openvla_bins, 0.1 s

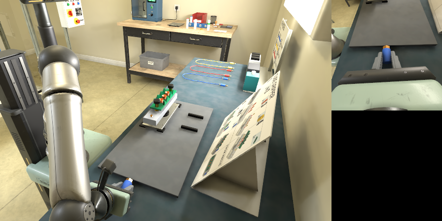R -120 225 593, 23 12 96, 95 19 -25, 24. Camera 529, 2 -84 -54

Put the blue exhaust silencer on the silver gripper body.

128 127 128 128 128 128 27
